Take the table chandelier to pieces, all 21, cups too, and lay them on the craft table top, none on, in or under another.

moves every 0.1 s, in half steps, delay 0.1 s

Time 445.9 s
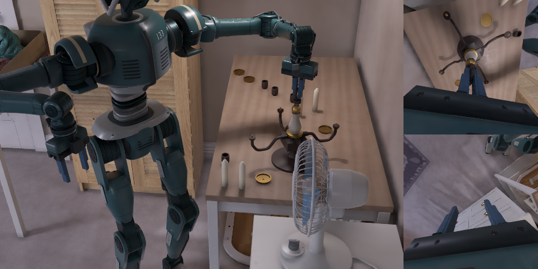C533 R404718539506600493557502582060e330668568 L575711635499600500416499554007e557676706

L500472500
L500482500
hold
hold
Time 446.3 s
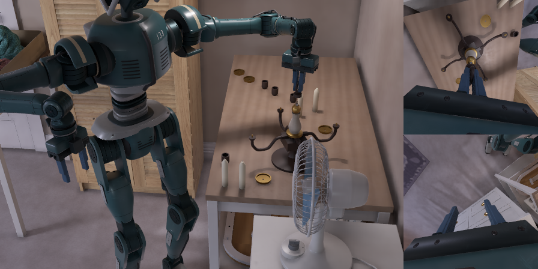C533 R404718539506600493557502582060e330668568 L575707635499600500416499554007e557675705

L503500510500502500500
L503502520500504500500
L504504530500506500500
L505506540500508500500
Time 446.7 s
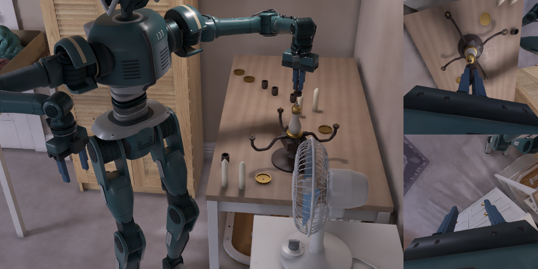C533 R404718539506600493557502582060e330668568 L576707639499600500417499556007e556674708

L505506550500510500500
L506506559500510500500
L508508568500512500500
L510510576500514500500
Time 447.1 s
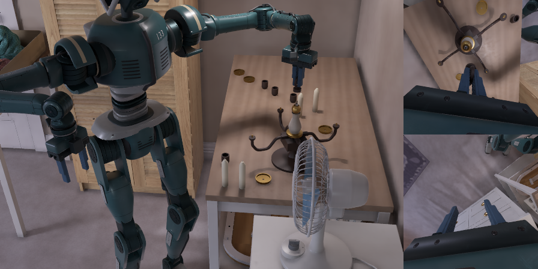C533 R404718539506600493557502582060e330668568 L577709651499600500422500562007e551672720

L512510588500516500500
L513508594500516500500
L512510598501516502500
L510516599501516502500e444472561
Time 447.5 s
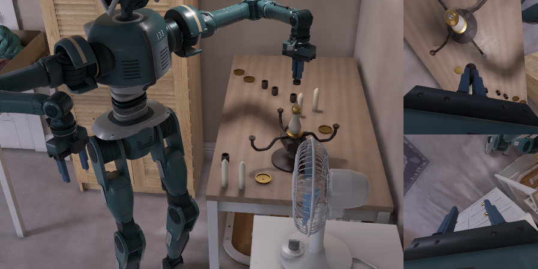C533 R404718539506600493557502582060e330668568 L579711670499600500430499571007e541665735

L510522597502516499500e444476555
L512524596502516499500
L511524594500514500500
L510528597500512500500
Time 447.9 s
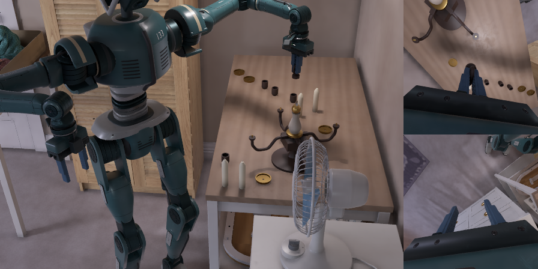C533 R404718539506600493557502582060e330668568 L582716691499600500438499579007e529660746

L512526596500512500500
L514528598500514500500
L515528593500514500500
L515528591502512499500
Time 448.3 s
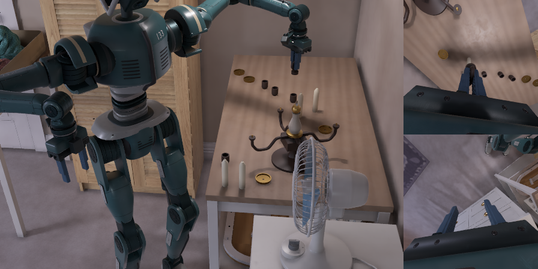C533 R404718539506600493557502582060e330668568 L584723711499600500446499584007e521656751

L515528591502512499500e477504513
L513526592500514500500
L511526592500514500500
L511528592502512499500
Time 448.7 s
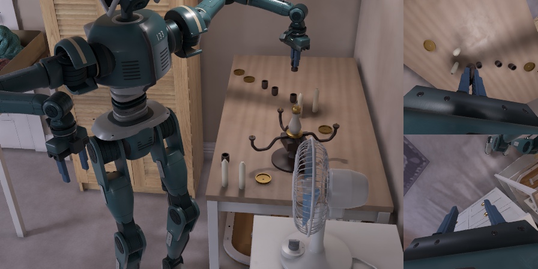C533 R404718539506600493557502582060e330668568 L587729731499600500454499589007e517657753

L513534592502512499500
L513538592500512500500
L510550580500510500500
L506562567
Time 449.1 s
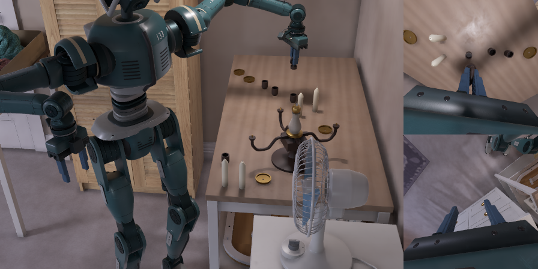C533 R404718539506600493557502582060e330668568 L589736748498600500461499592007e517659753

L506566552
L508568543
L506564536
L504562530
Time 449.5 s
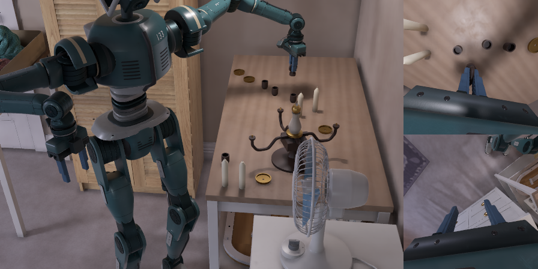C533 R404718539506600493557502582060e330668568 L591752760498600500462499593007e523666751

L502556522
L502552514
L501544510
L500538506
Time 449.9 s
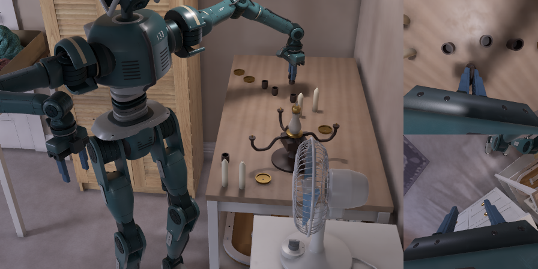C533 R404718539506600493557502582060e330668568 L591763763499600500462499593007e528671748

L499532502
L496526501
L498520501
L500512500
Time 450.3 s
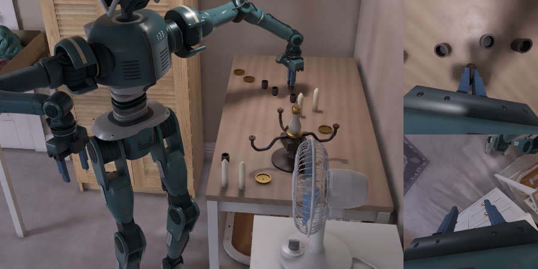C533 R404718539506600493557502582060e330668568 L591769764499600500462499593007e530674746

L500506500
hold
L500500500500502500500
hold
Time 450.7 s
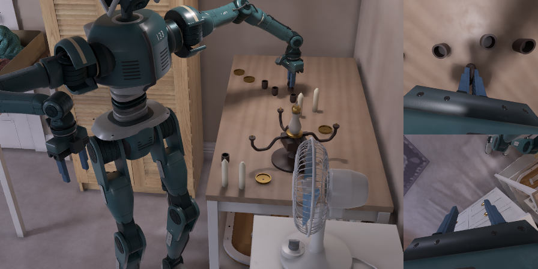C533 R404718539506600493557502582060e330668568 L591770764499600500462499593007e530674746

hold
L500504500
L500510500
L499514498
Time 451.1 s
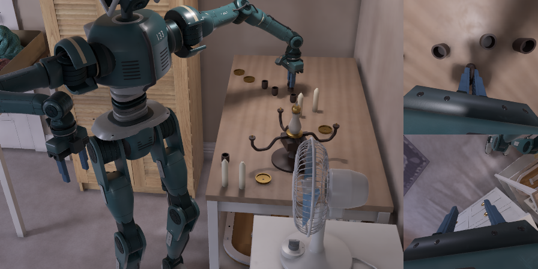C533 R404718539506600493557502582060e330668567 L591771764499600500463499593007e531675745

L500514500e496516499
L502510501499500498500e482532509
L500510500e473546514
L500508500e480536510
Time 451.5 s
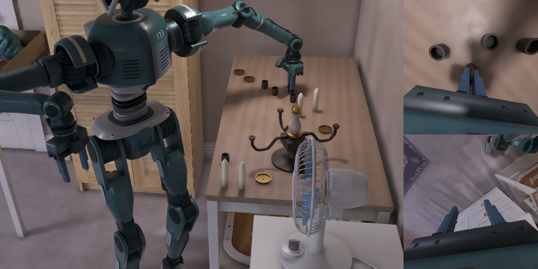C533 R404718539506600493557502582060e330667568 L591774764499600500463500593007e528681746

hold
hold
hold
L500502500
